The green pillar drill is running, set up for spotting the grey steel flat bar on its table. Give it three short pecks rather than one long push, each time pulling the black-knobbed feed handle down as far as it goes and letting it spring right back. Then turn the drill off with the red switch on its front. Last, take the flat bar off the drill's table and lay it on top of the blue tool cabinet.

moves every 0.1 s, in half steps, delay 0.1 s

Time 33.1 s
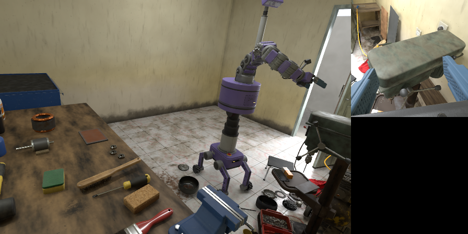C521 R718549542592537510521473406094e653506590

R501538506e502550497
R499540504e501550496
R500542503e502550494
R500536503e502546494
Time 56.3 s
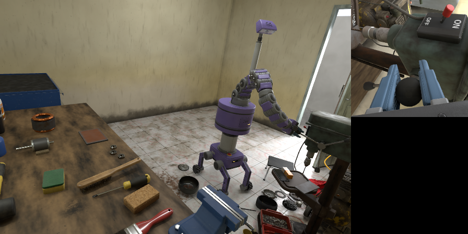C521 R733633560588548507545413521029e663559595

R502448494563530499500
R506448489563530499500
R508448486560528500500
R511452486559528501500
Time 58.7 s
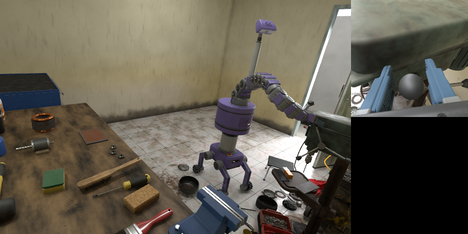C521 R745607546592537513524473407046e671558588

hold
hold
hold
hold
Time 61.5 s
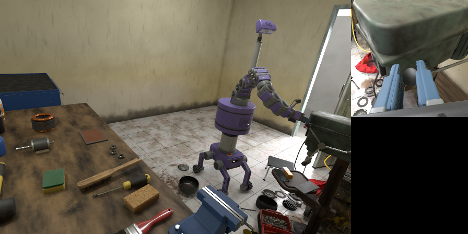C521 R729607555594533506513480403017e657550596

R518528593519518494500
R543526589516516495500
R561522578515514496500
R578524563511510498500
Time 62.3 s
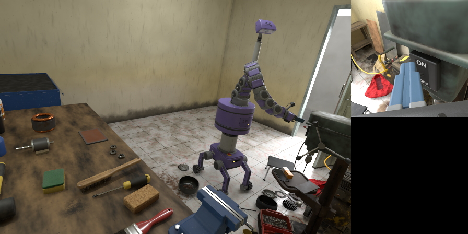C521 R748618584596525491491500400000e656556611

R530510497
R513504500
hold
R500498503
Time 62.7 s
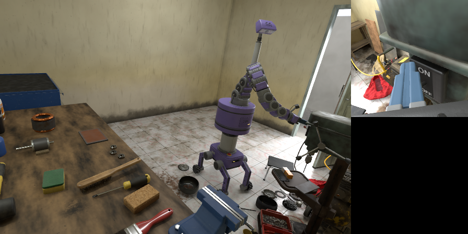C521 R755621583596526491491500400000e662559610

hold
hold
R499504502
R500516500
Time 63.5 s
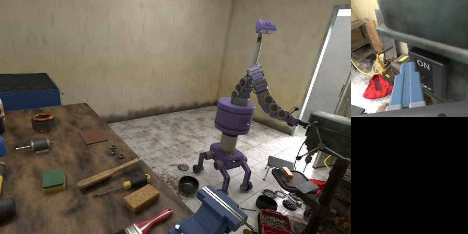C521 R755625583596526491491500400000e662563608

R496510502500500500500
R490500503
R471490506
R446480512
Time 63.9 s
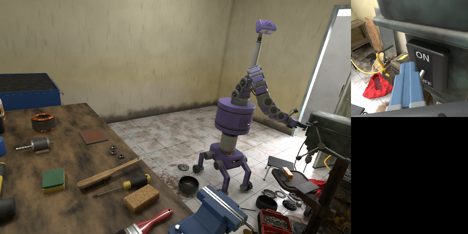C521 R755628583596526491491500400000e662565608

R423470520
R411466526
R416470525
R434478521
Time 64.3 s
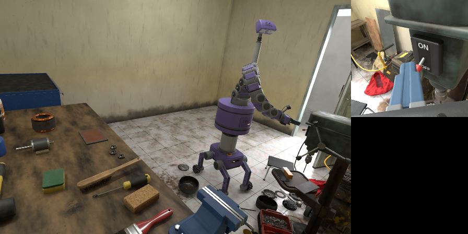C521 R740623587596526490490500400000e648560613

R460486513
hold
hold
hold
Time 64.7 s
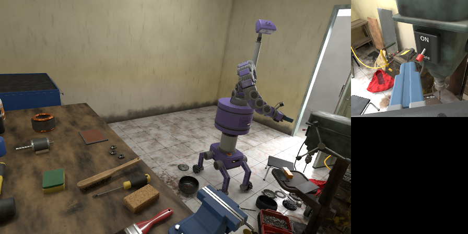C521 R731621590596526491491500400000e640557616

hold
R500496503
hold
hold
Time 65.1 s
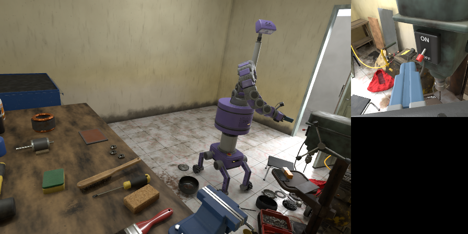C521 R731621590596526491491500400000e641557616

hold
hold
hold
hold
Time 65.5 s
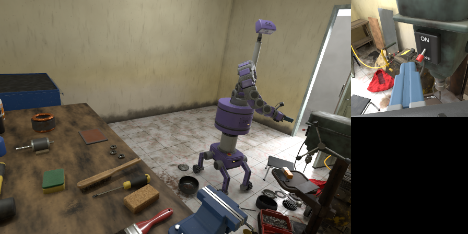C521 R731621590596526491491500400000e641557616

hold
hold
hold
hold
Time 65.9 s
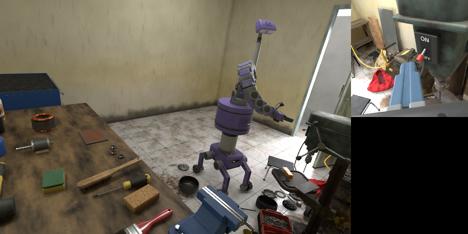C521 R731621590596526491491500400000e641557616

hold
hold
hold
hold
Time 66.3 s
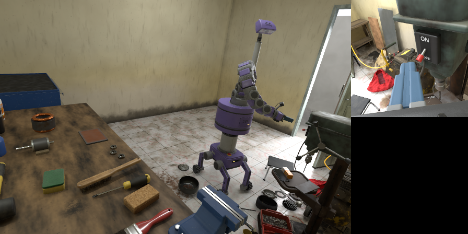C521 R731621590596526491491500400000e641557616

hold
hold
hold
hold
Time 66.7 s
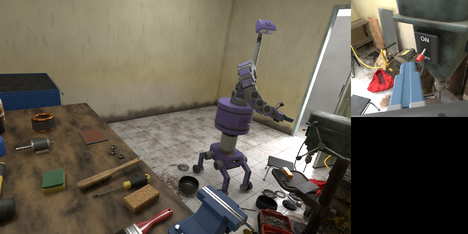C521 R731621590596526491491500400000e641557616

hold
hold
hold
B503495494
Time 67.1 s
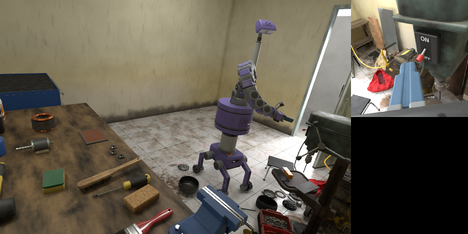C521 R731621590596526491491500400000e641557616

B508485484
B514472472
B519461460
B523452451
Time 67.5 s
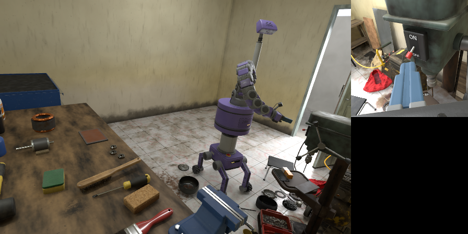C521 R723621582596526487486499401000e632557611

B525447445
B527444442
B527444441
B526446443
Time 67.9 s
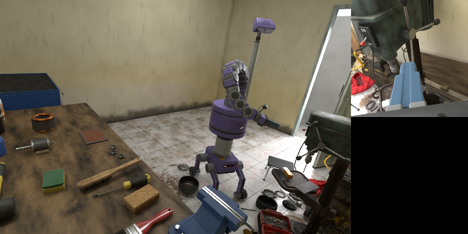C521 R684621555592526472471500404000e601557599

B523452449
B520459456
B516469466
B510480479
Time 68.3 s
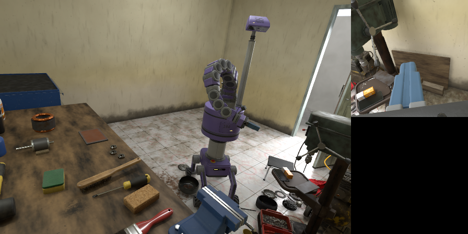C521 R644621536587526458456500410000e570557592

B505492490
B505504490
B512515477
B522523460
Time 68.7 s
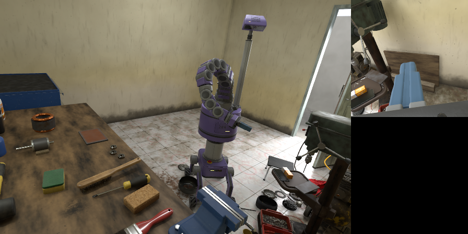C521 R633620531585525454452500412000e562557591

B529529446
B534533437
B537535433
B537535434
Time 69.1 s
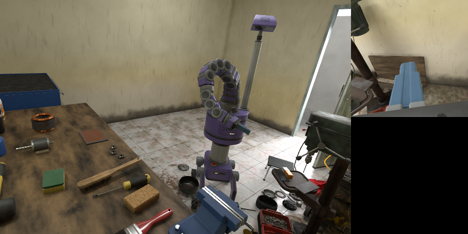C521 R626621519577526441439500420000e564557589

B533532440
B526526451
B518518466
B509509483
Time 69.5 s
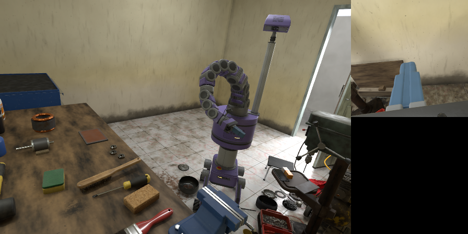C521 R614621507565526429426500432000e564557587

hold
hold
hold
hold
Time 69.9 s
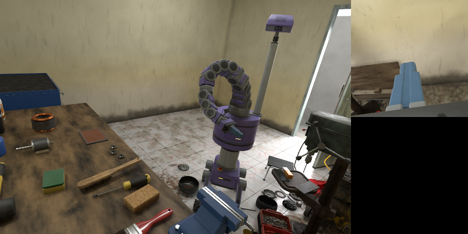C521 R610621505563526427424500435000e564557587

hold
hold
hold
hold
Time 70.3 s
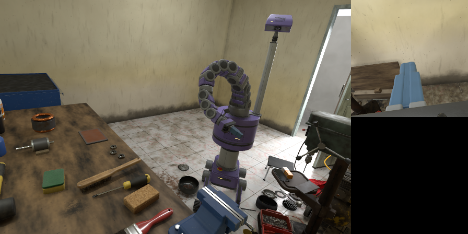C521 R611621505563526427424500435000e564557587

R525518506500494503540
R550536513501486506540
R574550518501478508540
R588558523502474511540
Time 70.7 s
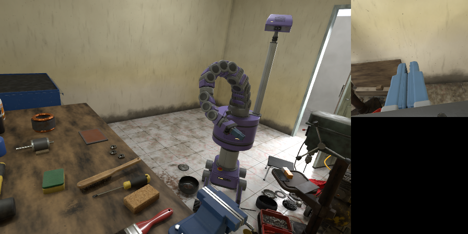C521 R616625506566527430427499431009e565560584

R593562522503472510540
R592564521504472511540
R592564521503472512540
R590562522502474511540
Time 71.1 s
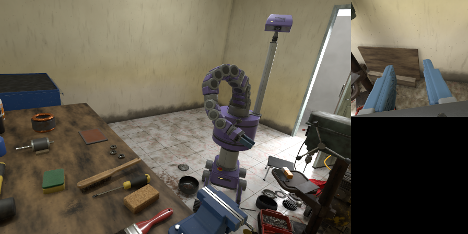C521 R635639511577533445443495418045e570567573

R591564525503474512540
R591564525503472512500
R592564524502472511500
R592566524502472511500
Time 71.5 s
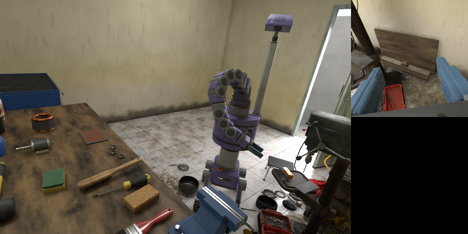C521 R654653516583541462462492408081e580576559

R592564526503474512500
R592562526503474512500
R591560528502472511500
R590560530502472511500
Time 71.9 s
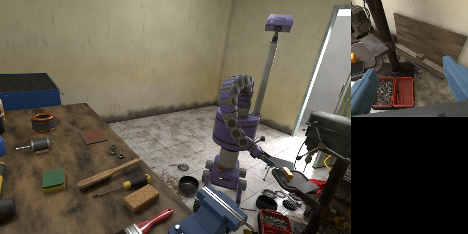C521 R674668521586548480482492402094e596584545

R587562530502474511500
R585562526502474511500
R584564525502474511500
R585566526502474511500
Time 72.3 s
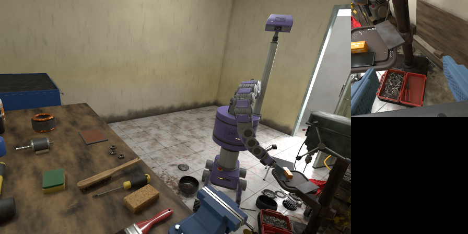C521 R693682527584555500504493400094e619592532

R583564522502476511500
R584564520502476511500
R584560520500478510500
R586556519500480510500
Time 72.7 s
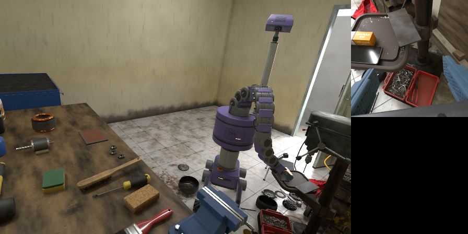C521 R712697532577561517525496403094e649601524

R588552523501482508500
R589546521500486507500
R591544525499490504500
R592538521498492503500
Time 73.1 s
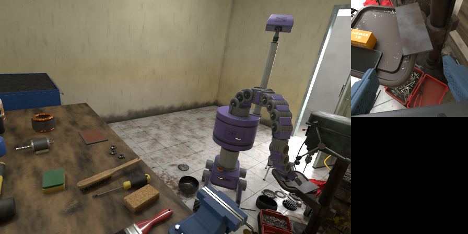C521 R731709536570565530539500408094e676610524

R584532520499496502500
R571524518499498502500
R555516513
R540508507
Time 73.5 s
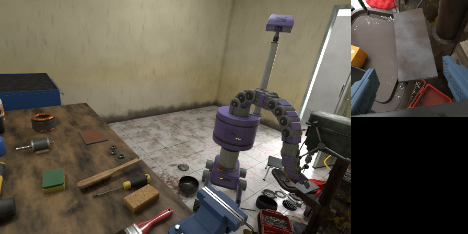C521 R750718541566567533545500411094e695618529

R519502502
R504498501
hold
hold
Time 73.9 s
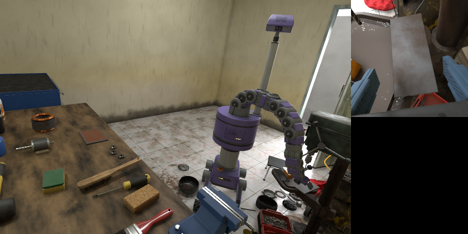C521 R755719542567567533544500410094e699620531

hold
hold
R497496500
R497492500
R497492500
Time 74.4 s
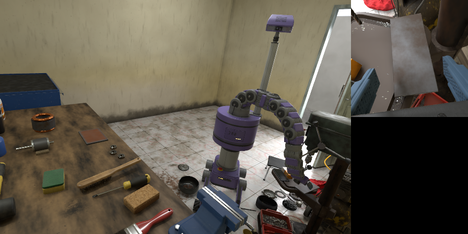C521 R755719542567567533544500410094e699620531

hold
hold
R503498502
R516506509
R532516517
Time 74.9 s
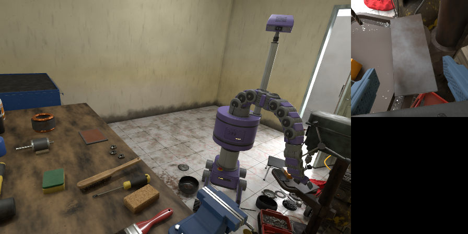C521 R755719542567567533544500410094e699619531

R551524525500502500500
R559530529
R548532526
R532526517
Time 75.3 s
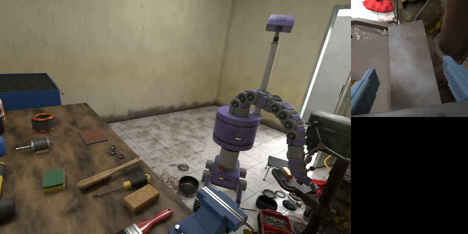C521 R765724546567567533544501410094e707625536

R520520510
R511516508
R505510506
R502504501
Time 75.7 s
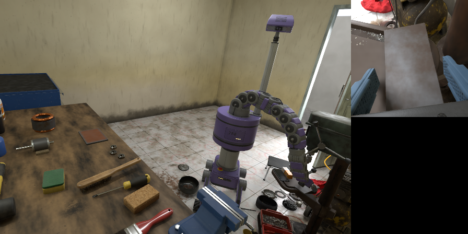C521 R771730549567567533544500410094e711631540

hold
R500498500
R500498500498500499460
R499498502498500499460
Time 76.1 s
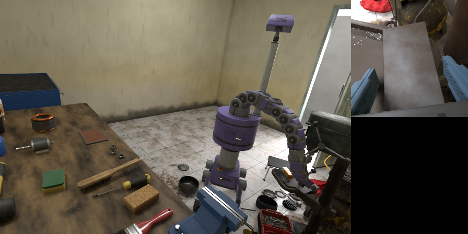C521 R771731549567567532543500410094e712632540

R500498500500500500460
R500498500500500500460
R500498500498502499490
R500498500498502499490
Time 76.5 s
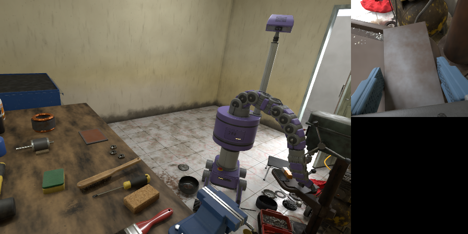C521 R771731549567567533544500410077e711632540

R502496501500500500490
R500492500
R497486500
R494476498
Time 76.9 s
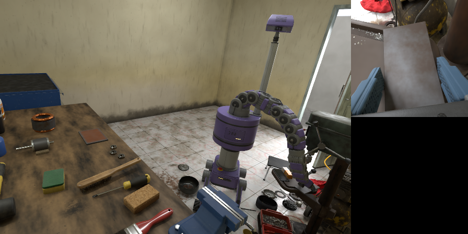C521 R771731549567567533543500410077e711632540

R495470496
R494476498
R494484501
hold
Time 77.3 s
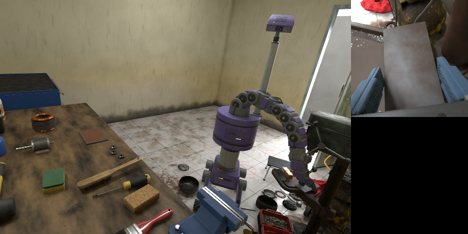C521 R770727548567567532543500410077e711628539

hold
R485490494
R468488486
R450486477
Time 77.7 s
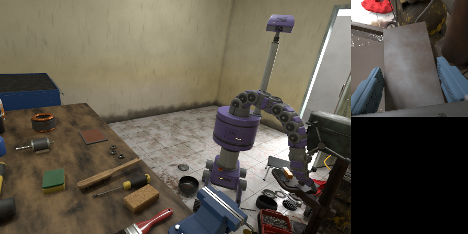C521 R769727548567567533543500410077e710628538

R437484471
R421484461500502497500
R409484455500506497500
R403478453500510500500
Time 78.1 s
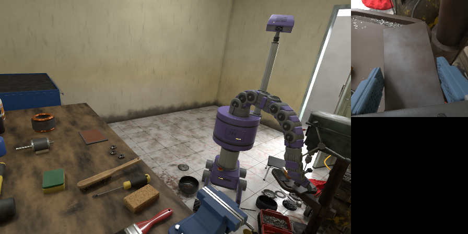C521 R756725541567567532543500410077e699626532

R406468455500512500500
R414450461501514498500
R421434469501512498500
R428420476501510498500
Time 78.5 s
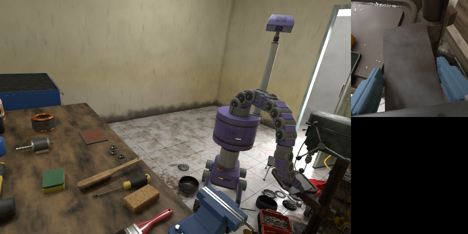C521 R736720531570567525534500406077e681619525

R434412475500508497500
R436408479501508498500
R436408479501508498500
R434408481500508497500
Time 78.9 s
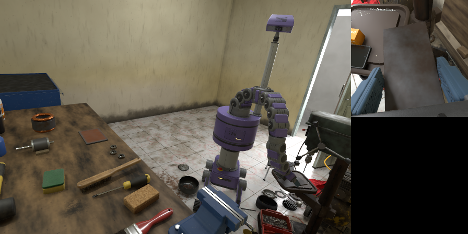C521 R721703526571567520527500404077e663602522

R432410484500508497500
R430410483501510498500
R427412488501512498500
R430410487500512497500
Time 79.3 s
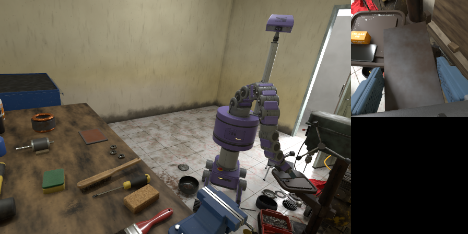C521 R706685522572567515520500402077e646585523

R430410490501512498500
R430414493501512498500
R429414492500512497500
R426416492501514498500
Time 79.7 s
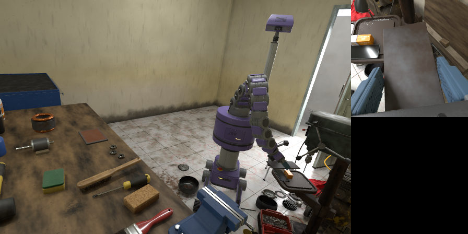C521 R691667520574567508511500401077e629569529

R423414493501514498500
R425414494501514498500
R425414494500514497500
R425416497498514499500
